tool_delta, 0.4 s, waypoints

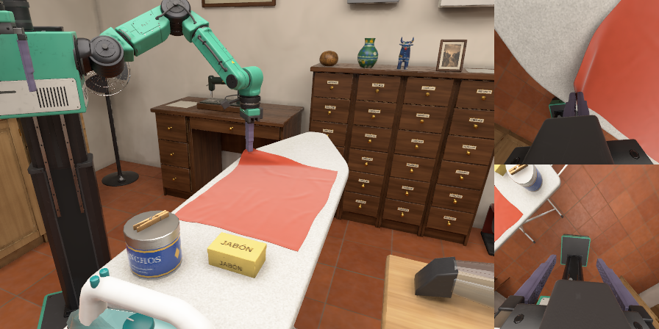R -483 110 671, 0 100 0, -93 0 -37, 80. L 8 373 1052, 0 100 0, 35 0 -94, 3. Camera 1309, 0 38 92, 100 0 0

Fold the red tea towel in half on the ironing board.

R500501500500500500500 L471521470500500519503
